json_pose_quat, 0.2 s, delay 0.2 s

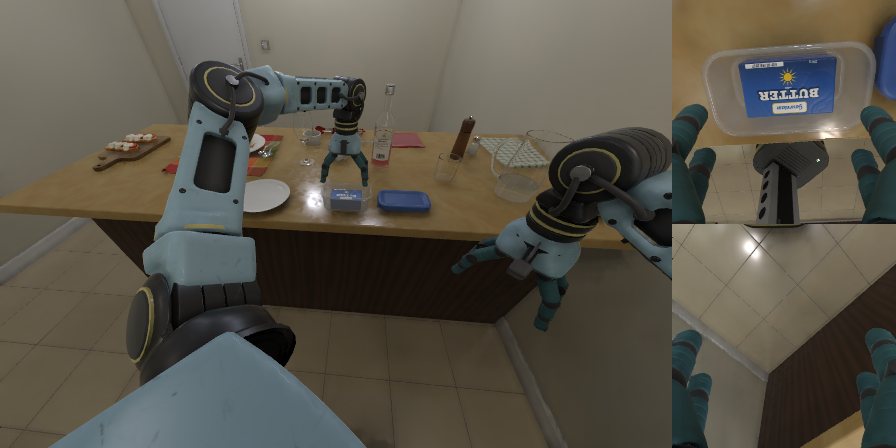R 456 50 129, 0 0 -100, 0 100 0, 112, tips 19 -66 131, 19 66 131, -19 66 131, -19 -66 131. L 507 502 116, -1 -1 -100, 65 -76 0, 108, tips 19 62 131, 19 -62 131, -19 -62 131, -19 62 131. Camera 108 67 458, 48 57 -67, 77 -64 0
{"right": {"position": [0.456, 0.050, 0.129], "rotation": [0.001, 0.000, -1.000, 0.001], "gripper": 0.112, "thumb": [0.019, -0.066, 0.131], "index": [0.019, 0.066, 0.131], "middle": [-0.019, 0.066, 0.131], "ring": [-0.019, -0.066, 0.131]}, "left": {"position": [0.507, 0.502, 0.116], "rotation": [0.001, 0.938, 0.346, -0.005], "gripper": 0.108, "thumb": [0.019, 0.062, 0.131], "index": [0.019, -0.062, 0.131], "middle": [-0.019, -0.062, 0.131], "ring": [-0.019, 0.062, 0.131]}}

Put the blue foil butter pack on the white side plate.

{"right": {"position": [0.456, 0.050, 0.128], "rotation": [0.001, 0.000, -1.000, 0.000]}, "left": {"position": [0.523, 0.509, 0.114], "rotation": [-0.002, 0.925, 0.381, -0.001]}}
